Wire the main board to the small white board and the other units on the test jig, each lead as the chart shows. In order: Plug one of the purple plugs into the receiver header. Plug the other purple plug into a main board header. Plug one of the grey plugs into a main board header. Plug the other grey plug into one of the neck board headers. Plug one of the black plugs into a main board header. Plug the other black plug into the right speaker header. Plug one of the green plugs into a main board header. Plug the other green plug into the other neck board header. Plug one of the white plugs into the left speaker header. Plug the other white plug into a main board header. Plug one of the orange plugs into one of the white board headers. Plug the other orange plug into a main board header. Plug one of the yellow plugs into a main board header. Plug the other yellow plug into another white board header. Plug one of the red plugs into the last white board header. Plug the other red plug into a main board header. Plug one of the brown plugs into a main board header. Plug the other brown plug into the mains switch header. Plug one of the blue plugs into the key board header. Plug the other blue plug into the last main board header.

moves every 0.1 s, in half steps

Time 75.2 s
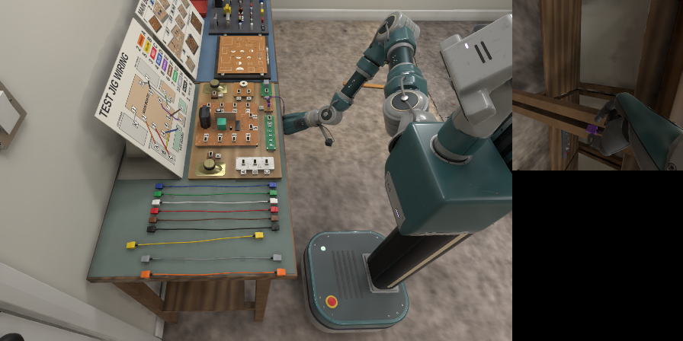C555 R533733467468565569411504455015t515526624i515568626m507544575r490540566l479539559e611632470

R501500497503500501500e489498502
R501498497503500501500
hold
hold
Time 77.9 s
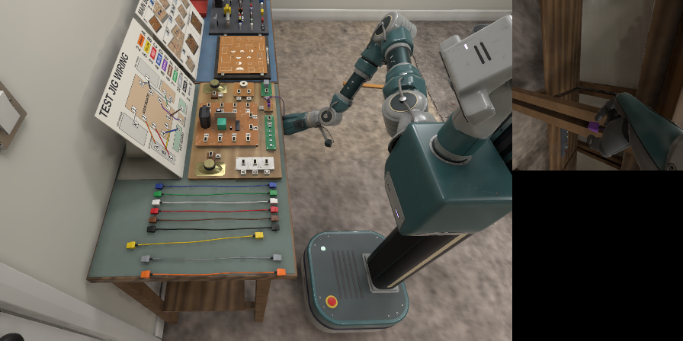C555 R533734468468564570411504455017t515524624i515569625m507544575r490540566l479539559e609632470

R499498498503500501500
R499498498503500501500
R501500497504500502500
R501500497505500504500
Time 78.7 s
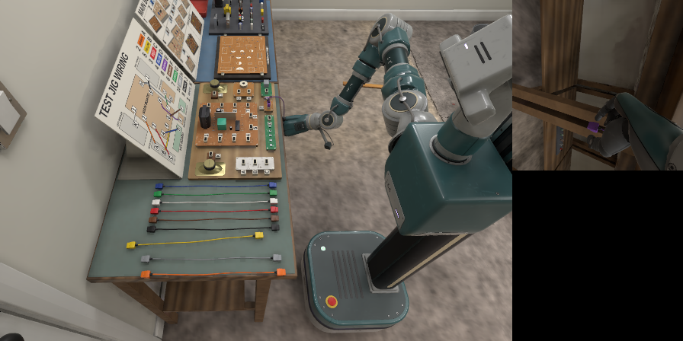C555 R533734468466558574411504455017t515524624i515569625m507544575r490540566l479539559e606633471

R499500498506500503500
R499500498505500501500
R499500498504500502500
R499500498504500502500
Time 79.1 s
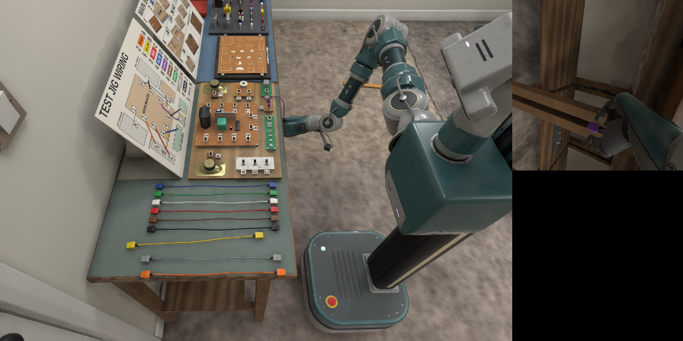C555 R532734468464555576411504455017t515524624i515569625m507544575r490540566l479539559e603634471

hold
hold
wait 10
Rt500506500i500495500
hold
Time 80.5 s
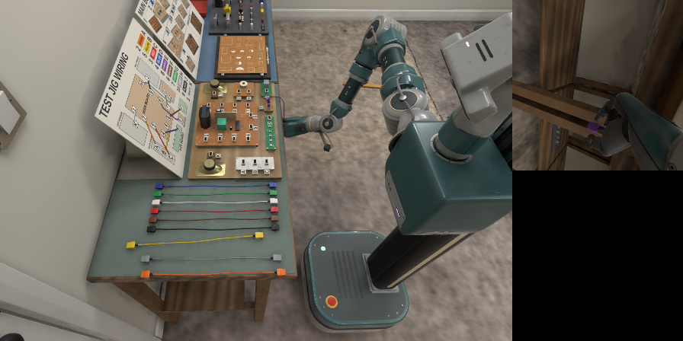C555 R532734468464554576411504455013t515527624i515567626m507544575r490540566l479539559e603634471

Ri500495500
Rt500504500i500494500
Rt500504500i500495500
Rt500504500i501494500
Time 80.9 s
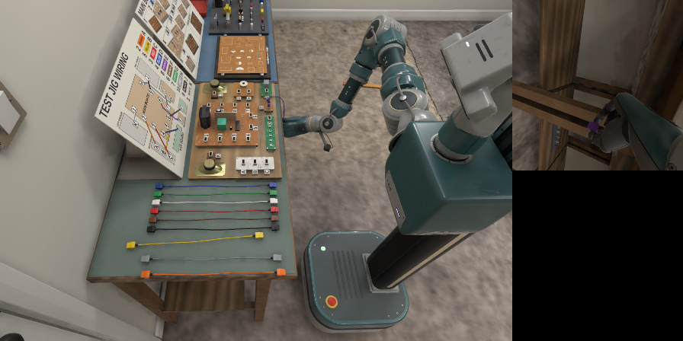C555 R532734468464554576411504455005t515532625i515561626m507544574r490540566l479539559e603634471

Rt500502500
Rt501504498i501495498m500500499r500500499
Rt501509497i501491497m500500497r500500497l500500498
Rt501511497i501490497
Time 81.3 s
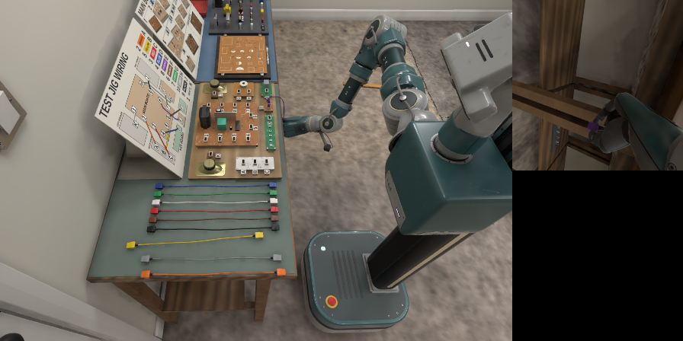C555 R532734468464554576411504455004t515533624i516559625m507544573r490540565l479540558e603634471

Rm500500497r500500497l501500497
Ri502490497m500500497r500500497
Rm500500497l501501498
Rm500500497r500500497l500500498
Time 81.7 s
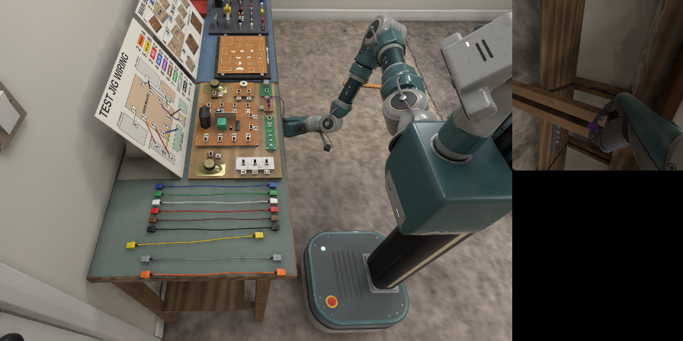C555 R532734468464554576411504455004t515533624i516559626m507544569r491540561l479540555e603634471

hold
Rt502517494i502484493m500500497r500500497l500500498
Rt503526489i504475488m500500497r499501498l500501498
Rt503528488i505474487m500500497l500501498
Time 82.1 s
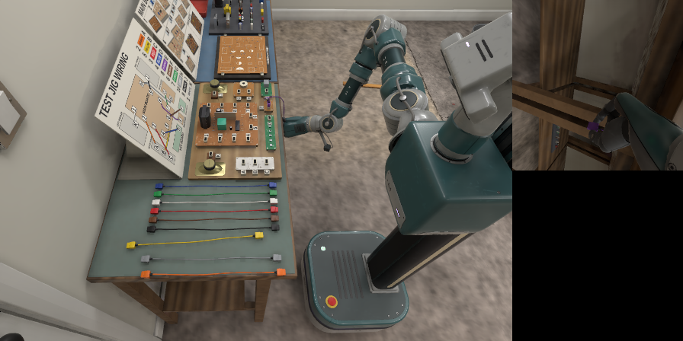C555 R532734468464554576411504455002t515534624i516559625m507544566r490540558l479541553e603634471

Rm500500497r500501498l500501498
Ri505473488m500501498
Rr500501499l500501499
hold
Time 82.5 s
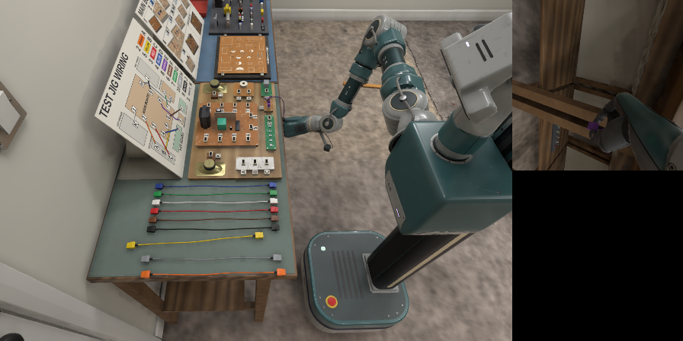C555 R532734468464554576411504455003t515534624i516559626m507545563r490541557l478542551e603634471

hold
R503492498500496500500t504526489i506473487r500501499
R504486500500492500500
R506480499500488500500
